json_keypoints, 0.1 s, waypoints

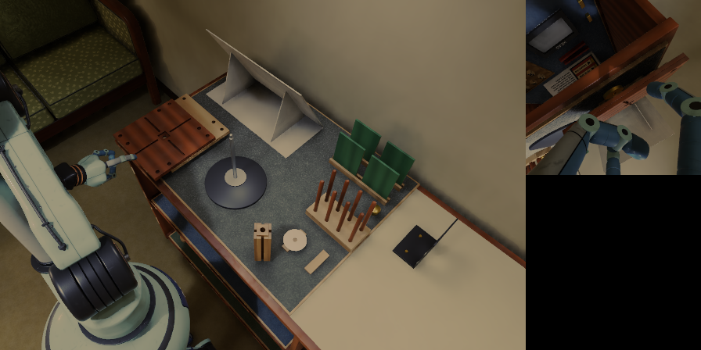R 220 420 887, 80 14 -59, 48 45 75, 76, tips 0 29 102, 47 27 147, -47 27 146. Base. Camera 52 -391 1876, 39 40 -83, 72 -69 0
{"arm": {"points": [123.8, 403.4, 957.0, 196.9, 398.1, 850.7, 242.4, 441.3, 922.8], "thumb": [0.0, 28.8, 101.9], "index": [46.6, 27.2, 146.6], "middle": [-47.4, 27.1, 146.5]}, "base": [0.0, 0.0, 0.000]}

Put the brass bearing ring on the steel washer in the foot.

{"arm": {"points": [132.1, 423.4, 967.5, 175.3, 418.3, 845.6, 246.3, 436.9, 908.2], "thumb": [0.0, 28.7, 102.0], "index": [46.7, 28.7, 147.0], "middle": [-47.1, 26.9, 146.5]}, "base": [-0.2, -0.1, 0.000]}
